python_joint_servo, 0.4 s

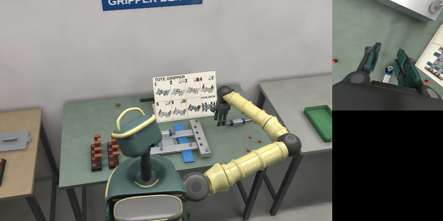R joints 123 74 60 109 99 89 -65, 646 -486 94, 0 0 -100, 99 12 0, 44. Torso joints 541. Base. Camera -804 13 1568, 73 -8 -68, -9 -100 2
arm.servo_j([2.149, 1.299, 1.048, 1.908, 1.726, 1.558, -1.127])
arm.gripper.move(0.044)
torso.move(0.541)
base.move(0.000, 0.000, 0.000)

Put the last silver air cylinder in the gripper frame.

arm.servo_j([2.128, 1.308, 1.033, 1.694, 1.701, 1.560, -1.358])
